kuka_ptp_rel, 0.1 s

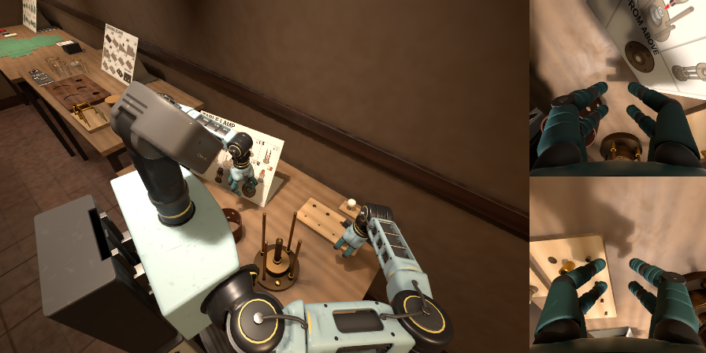R joints 85 40 -102 88 -85 70 37, 506 -154 75, -4 15 -99, -99 -16 2, 30, tips 19 -23 131, 19 23 131, -19 23 131, -19 -23 131. L joints 96 74 -109 136 -99 80 49, 338 240 122, 0 0 -100, 97 -23 0, 25, tips 18 21 131, 19 -21 131, -19 -21 131, -19 21 131. Torso joints 671. Base. Camera 22 -312 857, 42 55 -72, 81 -59 2

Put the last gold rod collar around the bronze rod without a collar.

R: PTP_REL {A1 -0.13, A2 -4.75, A3 -0.14, A4 -7.60, A5 0.41, A6 1.38, A7 -1.36}
R: GRIP(30.3)
L: GRIP(25.6)
